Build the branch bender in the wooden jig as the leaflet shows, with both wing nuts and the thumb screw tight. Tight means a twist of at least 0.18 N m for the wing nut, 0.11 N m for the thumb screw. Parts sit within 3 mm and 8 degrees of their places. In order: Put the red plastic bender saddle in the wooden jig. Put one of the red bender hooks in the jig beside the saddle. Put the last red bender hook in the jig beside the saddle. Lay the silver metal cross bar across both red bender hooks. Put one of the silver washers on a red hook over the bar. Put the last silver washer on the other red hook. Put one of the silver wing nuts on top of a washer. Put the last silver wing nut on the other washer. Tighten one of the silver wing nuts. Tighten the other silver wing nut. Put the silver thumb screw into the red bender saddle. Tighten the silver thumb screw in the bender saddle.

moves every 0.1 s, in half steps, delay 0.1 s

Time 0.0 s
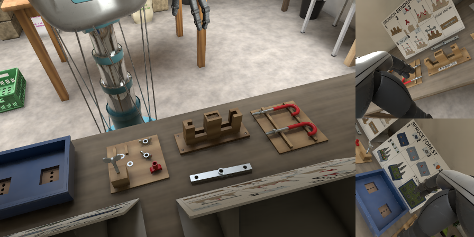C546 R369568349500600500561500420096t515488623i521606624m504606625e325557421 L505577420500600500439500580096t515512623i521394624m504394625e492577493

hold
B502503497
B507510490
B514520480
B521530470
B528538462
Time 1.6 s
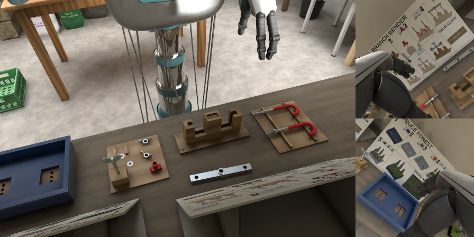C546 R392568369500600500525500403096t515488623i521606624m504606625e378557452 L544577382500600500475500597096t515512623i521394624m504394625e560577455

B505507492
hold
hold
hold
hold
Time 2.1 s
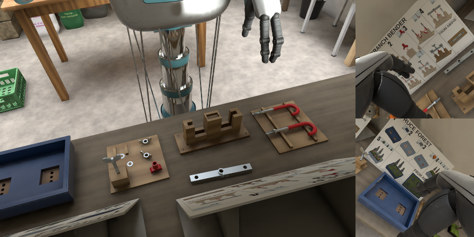C546 R391568370500600500524500403096t515488623i521606624m504606625e379557453 L543577381500600500476500597096t515512623i521394624m504394625e561577453

hold
Li499500500m500505500
Li497500500m500529496
Li496500500m501554477
Li495500500m502553460
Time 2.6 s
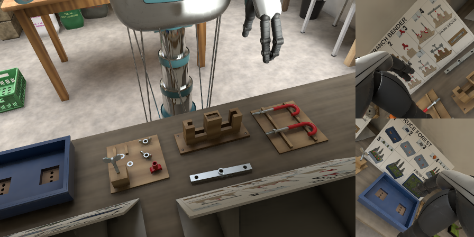C546 R391568370500600500524500403096t515488623i521606624m504606625e379557453 L544577381500600500476500597088t515512623i519394624m505424620e561577453

Lm501532455
hold
hold
Lm500501496
hold
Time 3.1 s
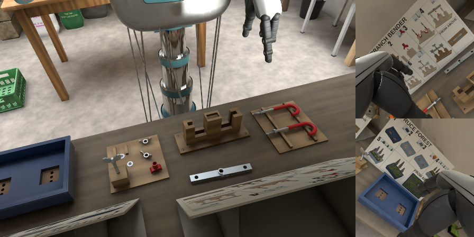C546 R391568370500600500524500403096t515488623i521606624m504606625e379557453 L544577381500600500476500597072t515512623i515395624m506457574e561577453

hold
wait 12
R508500497t500505501i500495501m500494500 L500500500501508498500t500495502i500511502
R519502493500498500500t500511501i500489501m500489500 L502500501501516496500t500489502i500517502e531494495
R537502488500494500500t500511501i500488501m500488500 L503498500501528493500t500488501i500516501e553486494
R553504482500492500500t500512500i500488500m500488500 L504498501504542490500t500488500i500511500
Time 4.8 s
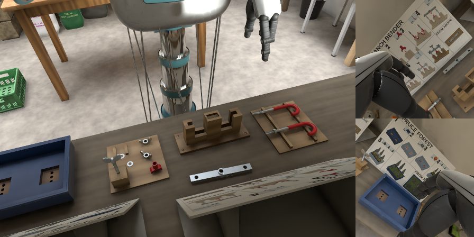C546 R397569368500600500527500404081t515499624i521594626m504595625e379557451 L544577381504600501491500600054t515503625i515412626m506457574e567575452

R565502477500492500500t500512500i500489500m500488500 L506500502505550488500i500511500
R572500475500494500500t500512500i500489500m500488500 L506502502506554487500i500512500
R580498472498492499500t500513500i500489500m500488500 L507502501508558485500t500498498i500511500
R587498470498492499500t500511500i500489500m500488500 L509504502509560487500t500493500i500512500
R591498469500492500500t500510500i500488500m500488500 L510506504512560486500t500488500i500512500
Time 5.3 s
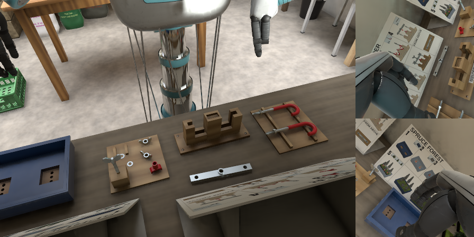C546 R417569361500600500533501406045t515517624i521576626m504576625e379556439 L547577382518598502542491590035t515492625i515428626m506457574e579570450

R596500467500492500500t500509500i500493500m500490500 L510508504513560485500t500488500i500506500
R597502465498492499500t500508500i500494500m500495500e530508423 L510510504515560486500t500490500i500505500
R600504465498492499500t500503500i500496500m500497500e546518423 L510512504518560486500t500490500
R601508466500492497500i500499500m500499500e559520427 L510512504519560485500t500489500e542456468
R600512465500492497500t500505499i500495499m500497499 L511514502520558486500t500497499i500505498e551442463
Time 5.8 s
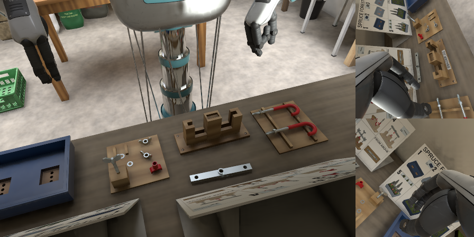C546 R443570352500600501540501408030t515524624i521569626m504568625e388558419 L550580383533594502580471553015t516475625i516435626m506457574e589562444

R598518467498492499500t500502500i500499500m500499500 L513516503523558486500t501487497i502515495m500500498e546440460
R596522467498492499500 L513518503525556487500t500496500i500499500m500499500e530446460
R591530469498492499500 L512518505527556487500t500492499i500504499m500500499e521444458
R586538472498492499500i500501500 L513518503527556487500t500486496i501510496m500500497e514444454
R578548475498492499500 L513518503529554485500t499501500i499498500m500500501e503448452
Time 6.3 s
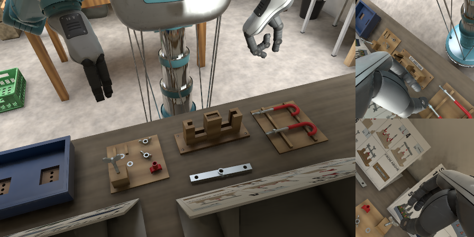C546 R466577344500600500546501411026t515526624i521567626m504568625e406562407 L553584384545589503589455504000t516465623i516444623m506457572e597547432

R569554476498494499500 L513520503530554487500t499506502i498491503e494448452
R557556481498494499500 L512520505533552487500i498488504m500500502e487446448
R546556484500494500500 L513522503533552487500m500500501e478446446
R530546490500496500500 L513522503536550486500e468452448
R519530493498496499500 L513520503536550486500e458454447
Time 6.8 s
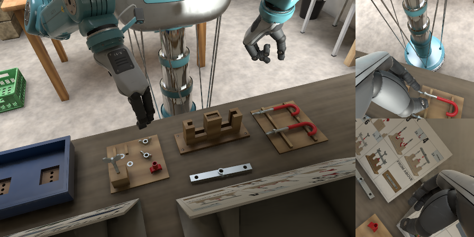C546 R480590339499600500550501414027t515526625i521568626m504568625e417566405 L557590385558581504571452449010t515471625i515436626m506456574e592533419

L512518505536546486500i500499500e452464452
R503504500 L510518504535542488500e446472458
L509516502533536489500e445480465
L510514501529532491500e447492472
L507514501526530491500e450498478
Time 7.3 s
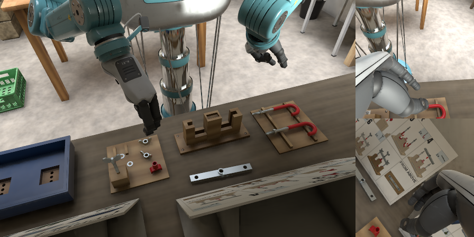C546 R481592339500600500551500414027t515526625i521568626m504568625e417566405 L561594386568573505541467415010t515471625i515436625m506456575e579527409

L506512502525526493500e452498482
L504508501519520493500
L503504500511512496500
L502504501504506498500
L502502501501502498500
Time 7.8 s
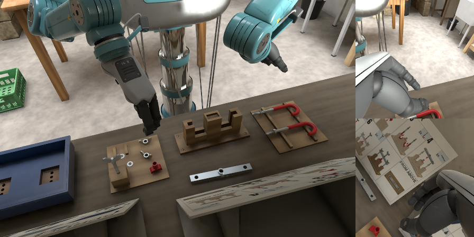C546 R481592339500600500551500414027t515526625i521568626m504568625e417566406 L562596386572569504526479406010t515471625i515436625m506456575e571527406

hold
hold
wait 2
R500504500 L500504500
R500514500e500516500 L500514500e506530505
R500528500e501532498 L500528500e511558509
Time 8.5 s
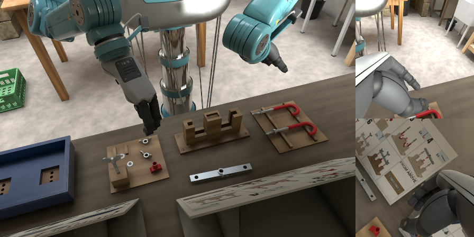C546 R481592339500600500551500414027t515526625i521568626m504568625e417567406 L562596386572569504525479406010t515471625i515436625m506456575e571530407

R500542500e503544500 L500542500e509568508
R500550500e503548503 L501550498e503560503
R500554500e502548501 L500554500e501552498
R498548499500500500500e501546498 L500548500e504546495
R498542499e500544497 L500542500e505542494
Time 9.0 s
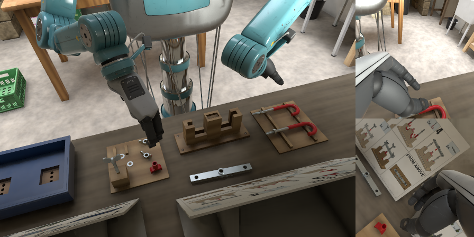C546 R481605339500600500551500414027t515526625i521568626m504568625e417579406 L562609386572569504526479406010t515471625i515436625m506456575e572545407

R500540500e501544498 L501540498e507542495
R500540500e501544498 L500540500e505542494
R500542500e500544497 L500540500e507542495
R500542500e500544497 L500542500e505542494
R500542500e500544497 L500542500e505542494
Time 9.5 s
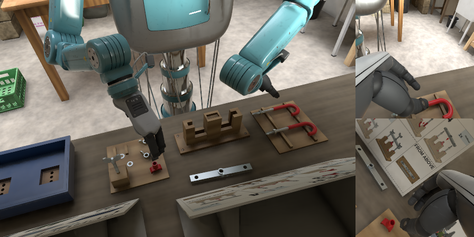C546 R481617339500600500551500414027t515526625i521568626m504568625e417591406 L562621386572569504525479406010t515471625i515436625m506456575e574557406

R500540500e500544497 L500540500e508542494
R500538500e501546496 L500538500e508542494
R500530500e501544493 L500532500e512538492
R500518500e501534493 L500518500e511528494
R500506500
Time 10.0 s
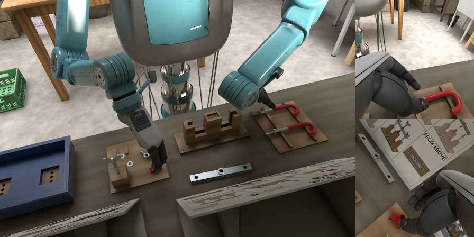C546 R481625339500600500551500414027t515526625i521568626m504568625e417602405 L562629386572569504525479406010t515471625i515436625m506456575e576567404

hold
hold
hold
hold
R497512500
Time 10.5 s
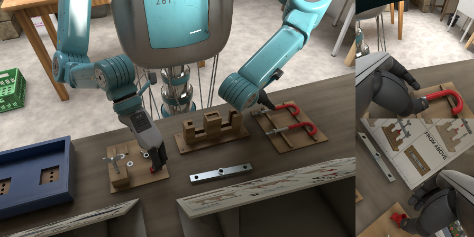C546 R481626339500600500551500414027t515526625i521568626m504568625e418602404 L562629386572569504525479406010t515471625i515436625m506456575e577567404

R497522500
R497530500
R500530500
R500522500
R500514500
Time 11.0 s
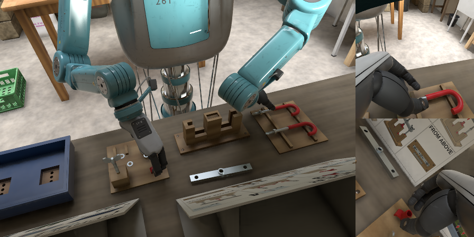C546 R481632339500600500551500414027t515526625i521568626m504568625e417604407 L562629386572569504525479406010t515471625i515436625m506456575e577567404

hold
hold
hold
Rt500506500i500495500m500495500
hold
Ri500494500m500495500
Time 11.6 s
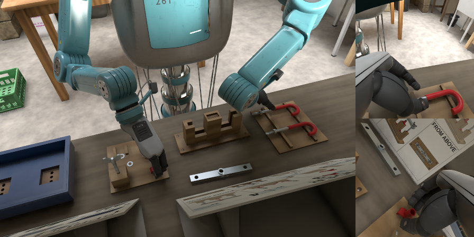C546 R481633339500600500551500414020t515530625i521564626m504564625e417604407 L562629386572569504525479406010t515471625i515436625m506456575e577567404

Rt500505500i500494500m500495500
Rt500505500i500494500m500495500
Rt500505500i500494500m500495500
Rt500505500i500494500m500494500
Rt500500499i500499500m500495500
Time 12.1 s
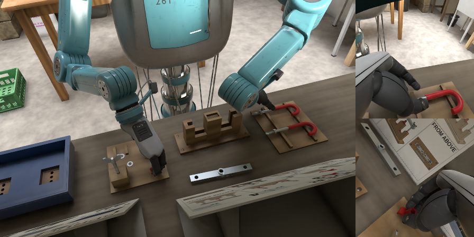C546 R481633339500600500551500414008t515535625i521558626m504558626e417604407 L562629386572569504525479406010t515471625i515436625m506456575e577567404

Rt500503499i500497499m500499499
Rt501508498i500495498m500499499
Rt501512496i499492497m500499498
Rt501510497i499494498
Ri499494498m500497498
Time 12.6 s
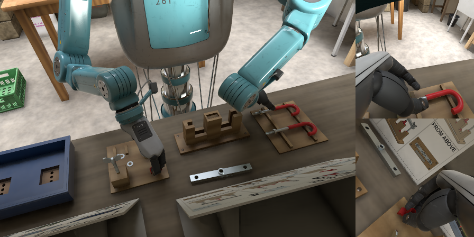C546 R481633339500600500551500414005t516537624i521556626m504557625e417604407 L562629386572569504525479406010t515471625i515436625m506456575e577567404

Rm500496499
Rt500507498
hold
hold
R500496500 L501498498495496503500
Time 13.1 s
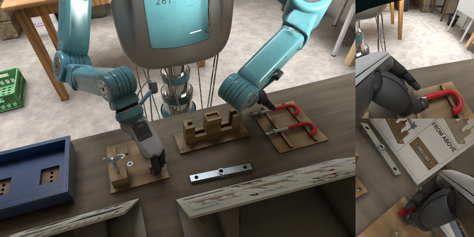C546 R481633339500600500551500414005t515536624i521556626m504557626e417604407 L562629386572569504525479406010t515471625i515436625m506456575e577567404

R500490500 L503494500488490508500e526484504
R500478500 L506486500480480514500
R505468504498502499500 L507480501474472520500
R522450517494504495500 L508474499468464525500
R542432534492506491500 L511470499466458526500
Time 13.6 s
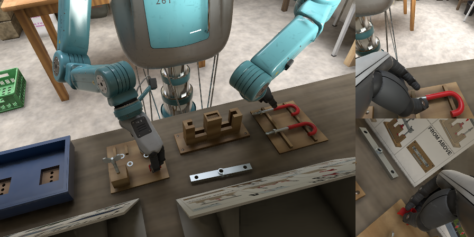C546 R481627339501600499550499414005t515536624i521556626m504557626e418603406 L563627386563578503543468416010t515471625i515436625m506456575e590562409

R561428548491508489500 L513466501466454529500
R573432559489508488500 L513464501468452530500
R582442564488508487500t500509497i500494498m501496498 L514460499471452530500e575478566
R585454567488508487500t500510497i500493498e556510506 L514458499474450530500
R588472569488508487500t500511497m501495498e535498488 L514456499476448530500
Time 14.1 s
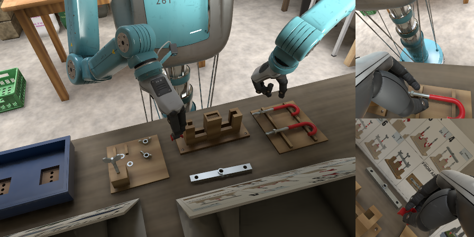C546 R500610353512599489543485411005t515536624i521555626m504557626e431607408 L565617386540592500581465453010t515471625i515436625m506456575e611557426

R588488569489508485500e523490477 L516458500481448531500
R572506558489508485500e520498496 L516458500482446532500
R551518539492506488500m500495497 L516456500485446532500
R526516522495502493500 L514456499488446532500
L514460499491446532500
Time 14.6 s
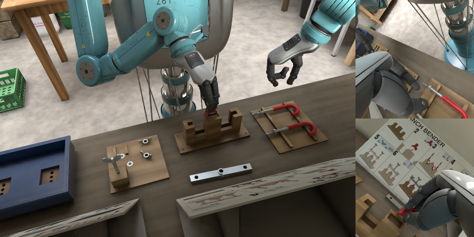C546 R519610367522595478534471411004t515537625i522554626m504557625e436607408 L568605385510599496599490509010t515471625i515436625m506456575e623553447

R500502500 L514462499495444533500
L514462499497444534500
L514464499499446534500
L513468501502448534500
L511474499505452531500
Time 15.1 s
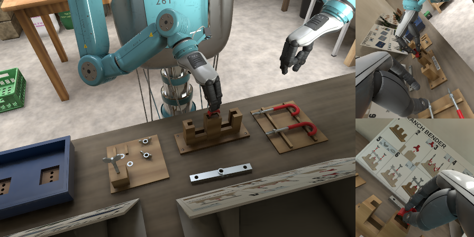C546 R519610367522595478535471411004t515537624i522554626m504557625e436607409 L571595385483598493581518556010t515471625i515436625m506456575e627549465

L508478499507458528500
L507484501507464525500
L506488500506468521500
L506492500505476515500
L503494500505486510500
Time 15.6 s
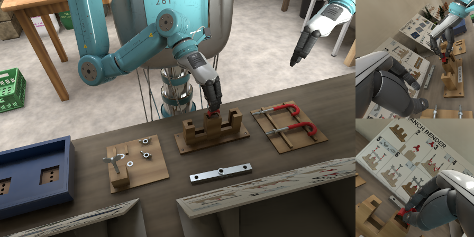C546 R519610367522595478535471411004t515537624i522554626m504557625e436607409 L572590385466594490555528578010t515471625i515436625m506456575e628545474

L500498500502494504500
hold
L500500500500500500500
hold
hold
R500504500
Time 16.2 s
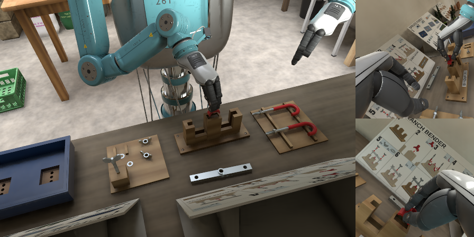C546 R519610367522595478535471411004t515537624i522554626m504557625e436607409 L572590385464593490551529581010t515471625i515436625m506456575e628545475

R499506502497500500500
R499508502
R499508502
R499506502499500502500
R499504502498500506500
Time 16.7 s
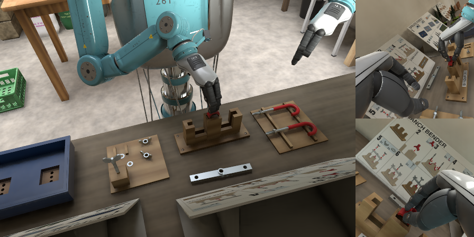C546 R518612368521595476535470411004t515537624i522554626m504557625e435608410 L572590385464593490551529581010t515471625i515436625m506456575e628545475

R502504501498500511500
R504502501498500517500
R506502502500498518500
R506502502503498518500
R506502500512500513500
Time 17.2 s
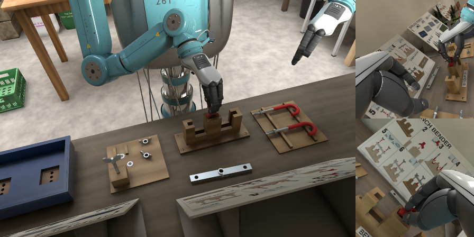C546 R519613368507597477540476411004t515537624i522554626m504557625e440606407 L572590385464593490551529581010t515471625i515436625m506456575e628545475

R504502495520500510500
R504504493525500508500
R504504490526500507500
R504504490522500506500
R502504491514500505500
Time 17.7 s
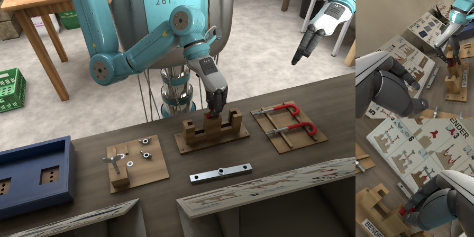C546 R520614367501600497541497409004t515537624i522554626m504557625e447604404 L572590385464593490551529581010t515471625i515436625m506456575e628545475

R501502496507500501500
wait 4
R500502500
R498502499
hold
hold
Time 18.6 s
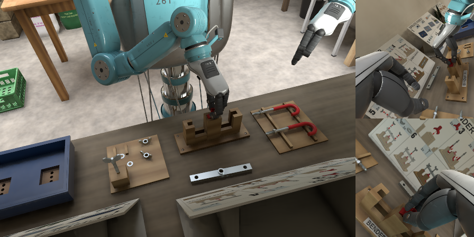C546 R520614367501600499541499409004t515537624i522554626m504557625e448603404 L572590385464593490551529581010t515471625i515436625m506456575e628545475

hold
Rt500505498i499497499m500497499
R500502500t500501500i500499500m500499500
Rt500499500i500501500m500501500
Rt500499500i500502500m500502500
Rt500498500i500503500m500503500
R500502500t500498500i500503500m500503500
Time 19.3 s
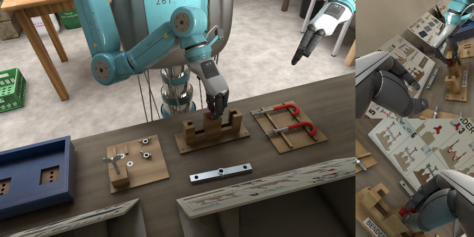C546 R519614367500600499541499409008t515534625i522556626m504559625e448603404 L572590385464593490551529581010t515471625i515436625m506456575e628545475

Rt500493500i500510500m500507500
Rt500495500i500508500m500505500
hold
hold
hold
Ri499500500
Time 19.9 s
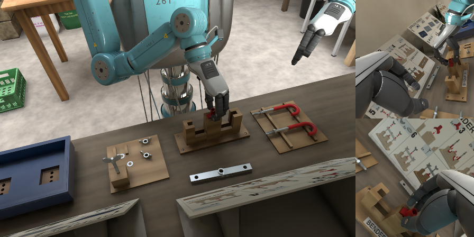C546 R519614366500600499541499409021t515529625i522565626m504565625e448603404 L572590385464593490551529581010t515471625i515436625m506456575e628545475

R500494500t500498500i499501500m500502500 L500502500498504499500
R500486500 L499504502497508495500
R491474498500496497500m500501500e490488475 L497508500495518488500
R476462495501488493500e459478456 L493512499494532479500
R447460488502476489500e414474449 L490518499493542472500
R414462480505466483500e376480468 L487524499492548469500
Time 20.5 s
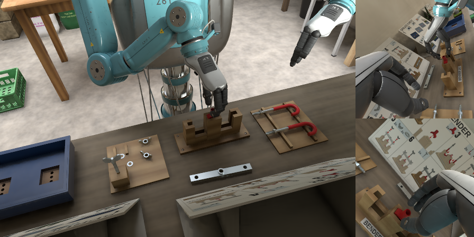C546 R516608366504600499546498411024t515527625i521566626m504566625e439600396 L571592385473596492567525569010t515471625i515436625m506456575e627547469

R391464476504462480500 L486528501494552468500e495514445
R382464474502462480500 L486530501498554466500
R382464474500464482500 L486534501501554466500
R382464474500466482500 L486540501502554467500
R384464475499464480500e385462543 L486540501505556467500
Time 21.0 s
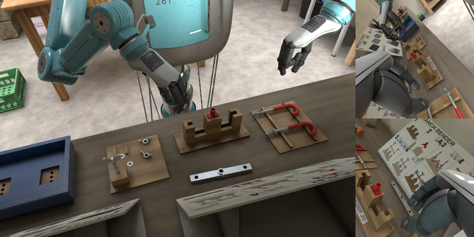C546 R488598360520598505572489431024t515527625i521566626m504566625e403593400 L569601385499600495596502528010t515471625i515436625m506456575e625552453

R384466475497464479500e404462546 L484540500508556467500
R402470478496466478500 L484542500512554468500
R427478484496472480500 L484544500515554468500
R458486490498480487500 L484544500518554468500
R483496495 L485542502521552467500
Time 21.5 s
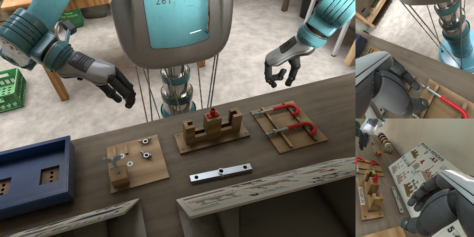C546 R464590355536593509585472455024t515527625i521566626m504566625e387586408 L566612385526596498594474477010t515471625i515436625m506456575e615557432

L486542501525550469500
L484540500526550470500e433510425
R500500500500500500500 L484538500529550470500e426508427
L486536501532546470500e419512434
L487532502532542472500e420502440
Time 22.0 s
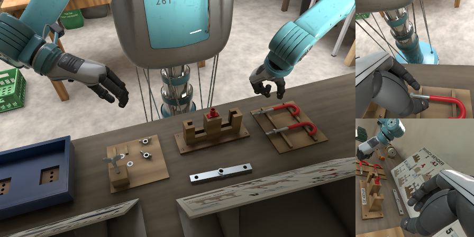C546 R463590354536593510586471457024t515527625i521566626m504566625e387586408 L563622386552585502562463431010t515471625i515436625m506456575e596560413

L487528502531538477500e421490447
L492522501528532480500e423488454
L493518499524526481500e428490464
L494514500519522485500e443500477
L497508500514516491500
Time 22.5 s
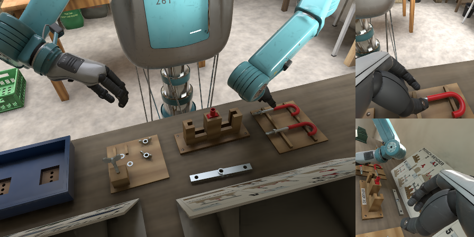C546 R463590354536593510586471457024t515527625i521566626m504566625e387586408 L561628386569572504531475408010t515471625i515436625m506456575e577558402

L499504502510508495500
hold
hold
hold
hold
L501508498
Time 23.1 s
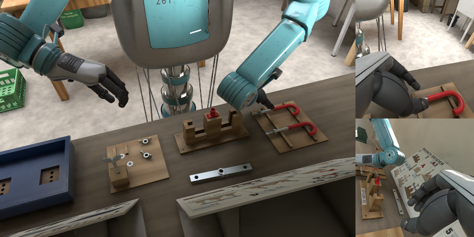C546 R463590354536593510585471457024t515527625i521566626m504566625e387586408 L561629386572569504525480405010t515471625i515436625m506456575e575559401

L504516498498498499500
L506522500
L508524499
L510522501
L507518501
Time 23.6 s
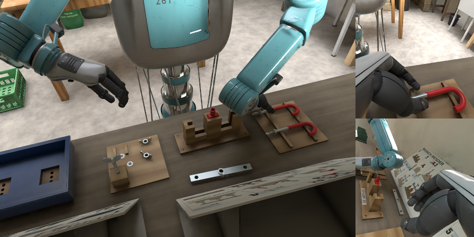C546 R463590354536593510585471457024t515527625i521566626m504566625e387586408 L563634386572569505526479406010t515471625i515436625m506456575e574563402

L506512500
L503508500
hold
hold
Lt500496500i500502500
Lt500494500i500505500
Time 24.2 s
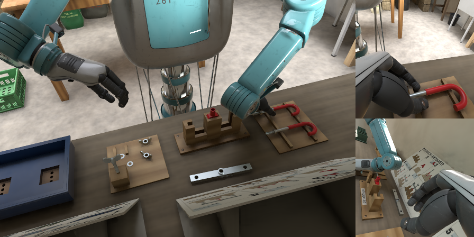C546 R463590354536593510585471457024t515527625i521566626m504566625e387586408 L564636386572569505526479406009t515471625i516436625m506456575e574564402

Lt500494500
Lt500494500i500505500
Lt500495500i500505500
Lt500495500i500505500
Li501506500
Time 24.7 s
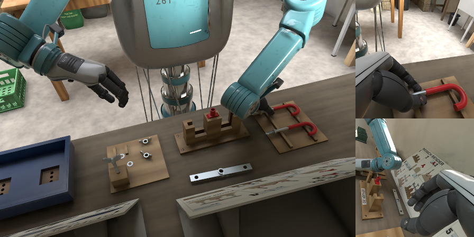C546 R463590354536593510585471457024t515527625i521566626m504566625e387586408 L564636386572569505526479406000t515463625i516443626m506456575e574564402

Lt501496498i501504498m500500499
Lt501492497i502507497m500500497
Lt501488495i502510495
Lm500500497
Lm500500497
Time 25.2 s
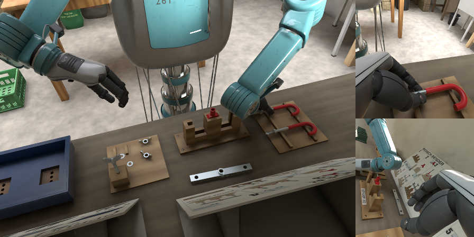C546 R463590354536593510585471457024t515527625i521566626m504566625e387586408 L564636386572569505526479406000t515462624i517444625m506456572e574564402

Lt500494498i500507498m500500497
Lt500496499i500505499m500500497
Lm500500497
L500500500500500503500m500500497
L503496500499500507500
L503490500497500513500
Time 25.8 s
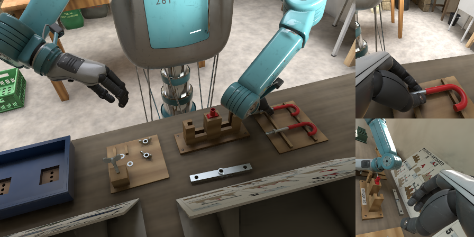C546 R463590354536593510585471457024t515527625i521566626m504566625e387586408 L564636386571571504527479406000t515462624i516444626m506456566e575563402

L504484501493500523500
L506478502491500532500
L507476504490500536500e570468524
L509474502490500539500
L509472502490498542500m500500501
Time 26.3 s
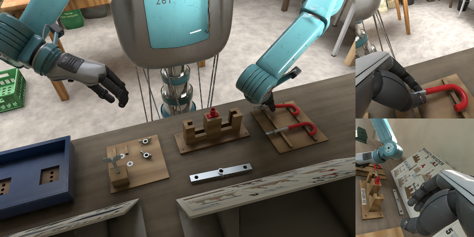C546 R463590354536593510585471457024t515527625i521566626m504566625e387586408 L564631386548587498532480407000t515463624i516444626m506456566e591556408

L511472502489498543500
L514472505487500545500
L516470506488500548500t501495499
L517472505488500548500
L517476505486500549500
